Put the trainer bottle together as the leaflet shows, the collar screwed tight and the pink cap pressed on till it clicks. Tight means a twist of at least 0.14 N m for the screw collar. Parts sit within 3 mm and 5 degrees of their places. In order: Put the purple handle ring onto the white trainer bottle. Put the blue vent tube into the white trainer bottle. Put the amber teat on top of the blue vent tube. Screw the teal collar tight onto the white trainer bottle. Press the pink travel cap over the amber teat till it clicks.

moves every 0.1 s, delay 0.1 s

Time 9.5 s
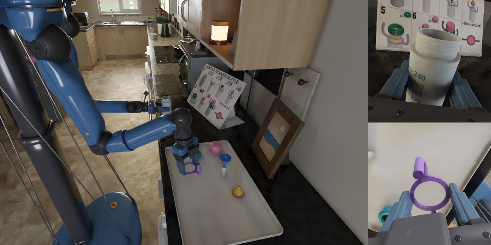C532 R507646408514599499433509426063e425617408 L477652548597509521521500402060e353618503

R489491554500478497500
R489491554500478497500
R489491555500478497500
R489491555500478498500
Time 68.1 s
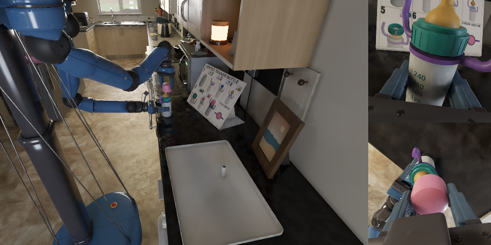C532 R475619546501600502589500455058e439581474 L477652548597510521521500402060e352618503

hold
R500499499500500500500
hold
R500502500
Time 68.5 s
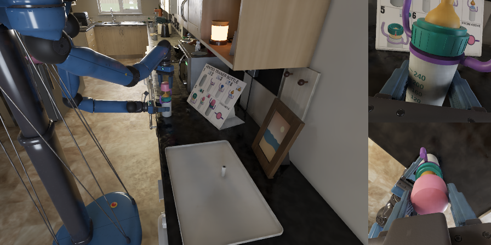C532 R474618547499600500590500455058e439577478 L477652548597510521521500402060e352618503

R499509501
R499517501
R499520501
R499519500
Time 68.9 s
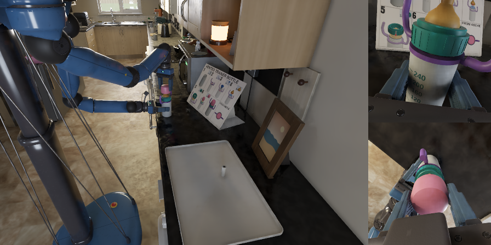C532 R473624547499600499590500455058e438578477 L477652548597510521521500402060e352618503

R500515499
R500511499
R500508500
R500508500
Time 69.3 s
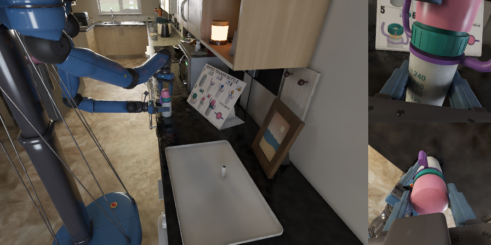C532 R473630547500600500590500455058e438579476 L477652548597510521521500402060e352618503

R500508500
R499510499
R499510499
R500509499
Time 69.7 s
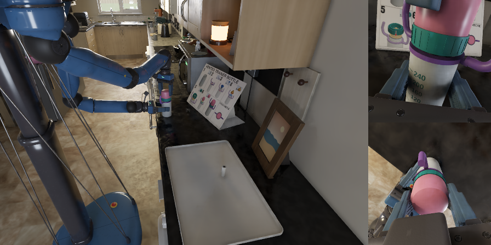C532 R473631547500600500589500455058e438579477 L477652548597510521521500402060e353618503

R500504499
R500499499
R500498500
hold
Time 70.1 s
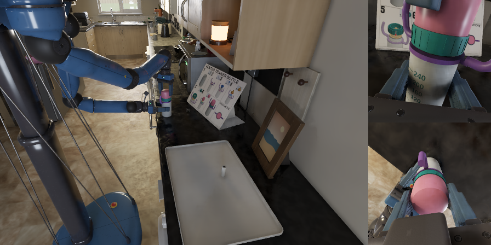C532 R473631547500600500589500455058e438579476 L477652548597510521521500402060e352618503

R499498499
hold
hold
R500499500
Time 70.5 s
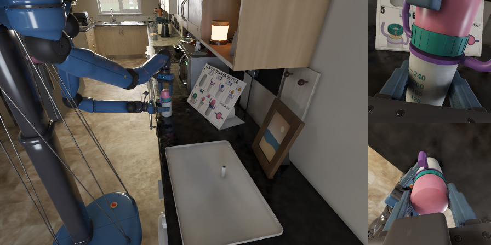C532 R473630547500600500589500455058e438579476 L477652548597510521521500402060e352618503

R500500500500500501514 L500500500500500500528
R500500500500500500512
L500499500
hold
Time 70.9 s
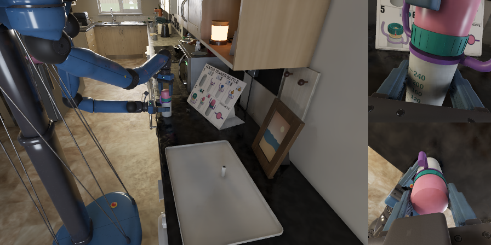C532 R473631547500600500590500455058e438579476 L477652548597510521521500402072e352618503

hold
hold
R500498500 L498500500
R500488500 L490499498
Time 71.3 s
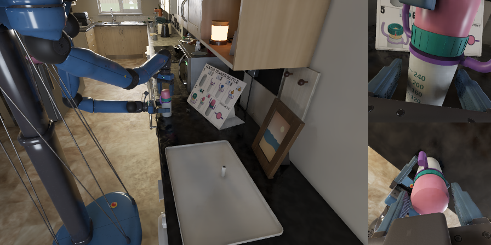C532 R473630547500600500589500455070e438579476 L477652548597510521521500402088e352618503

R499476500 L480497496
R499467500504500498500 L470496494
R500463501508500496500 L463496492
R501465502511500494500 L461495492
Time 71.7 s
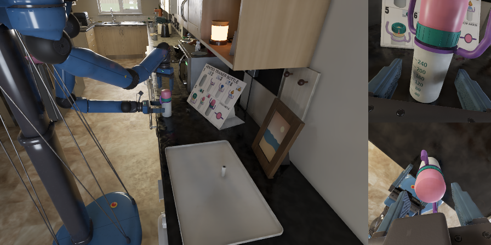C532 R473619548502600504589500455070e438579476 L467651546597510521521500402088e346617499

R501469503513500494500 L465495493
R501477502511500495500 L473497494
R502483502507500496500 L482498496
R502491502503500498500 L491499499
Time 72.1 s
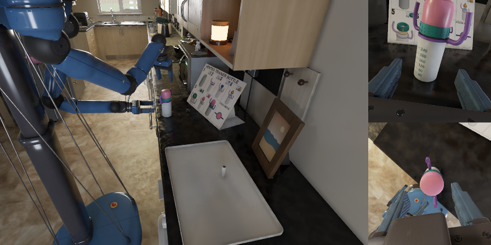C532 R474607549510597521589500455070e436585473 L453650543597510521521500402088e336612489

hold
hold
hold
hold
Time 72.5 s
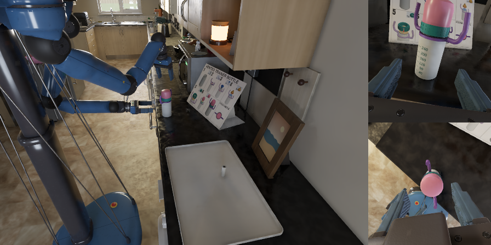C532 R474605549511597522589500455070e436585472 L451650543597510521521500402088e336611487

hold
hold
hold
hold
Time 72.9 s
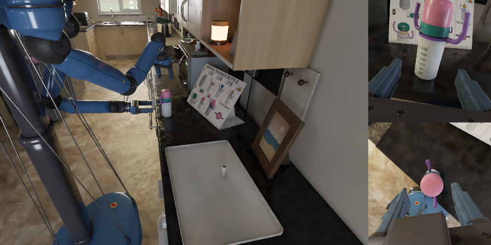C532 R474605549511597522589500455070e436585472 L451650543597510521521500402088e336611487

hold
hold
hold
hold
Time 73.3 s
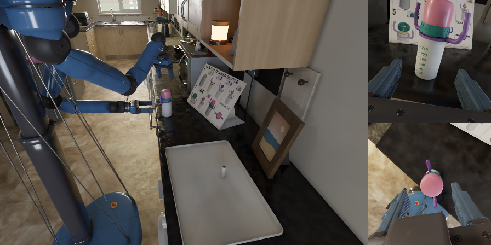C532 R474605549511597522589500455070e436585472 L451650543597510521521500402088e336611487

hold
hold
hold
hold
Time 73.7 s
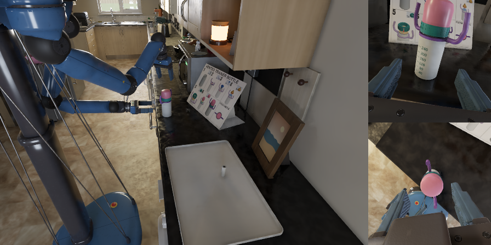C532 R474605549511597522589500455070e436585472 L451650543597510521521500402088e336611487

done
